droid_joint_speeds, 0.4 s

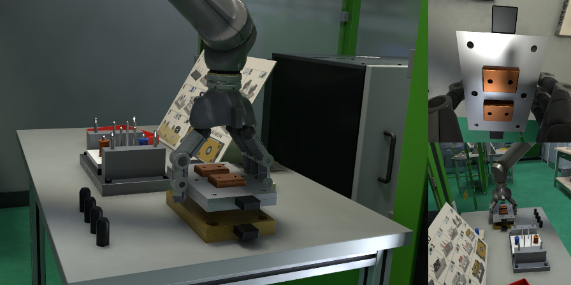R joints 46 58 4 74 -19 57 -47, 547 -461 58, 0 0 -100, 99 -16 0, 118, tips 0 -73 176, 30 68 178, 0 68 178, -30 68 178. Torso joints 809. Camera 41 -1190 340, 55 81 -22, 83 -55 5

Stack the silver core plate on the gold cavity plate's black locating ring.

[0.00, 0.05, 0.00, 0.00, 0.01, -0.07, 0.01, 0.33, 0.000, 0.000, 0.000, 0.000, 0.000, 0.000, 0.000, 0.000, 0.000, 0.000, 0.000, 0.000, 0.000]
